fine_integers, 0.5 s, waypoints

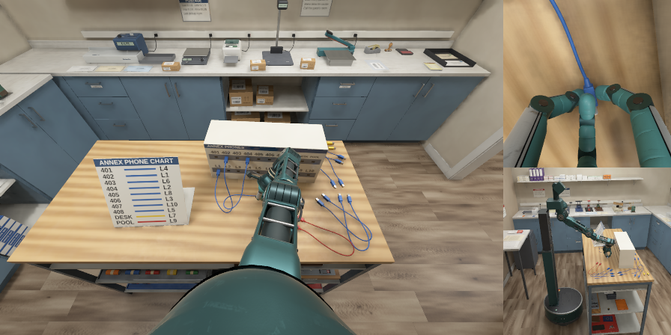R 572 -58 16, 7 11 -99, 62 -79 -5, 11, tips 0 -11 153, 17 10 154, 10 -6 134. Base. Head 0 50. Camera 107 0 775, 64 0 -77, 0 -100 0
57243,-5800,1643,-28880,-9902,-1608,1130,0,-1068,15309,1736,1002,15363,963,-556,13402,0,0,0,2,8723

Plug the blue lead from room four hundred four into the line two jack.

57230,-5806,1642,-28879,-9899,-1604,0,0,-86,14882,230,183,14975,950,-591,13349,2,0,-5,8,8723
